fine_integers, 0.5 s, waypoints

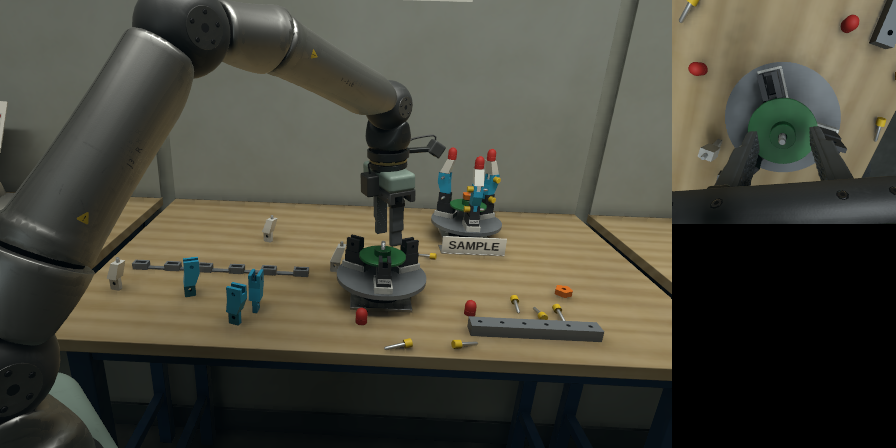R 639 39 128, 6 -3 -100, -37 -93 0, 49. Base. Camera 19 -498 465, 63 68 -37, 74 -67 3
63922,3920,12846,30656,-5962,1062,4949,0,0,0

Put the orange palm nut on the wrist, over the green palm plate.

66745,1074,12777,30762,4966,-1809,4945,-2,-1,0
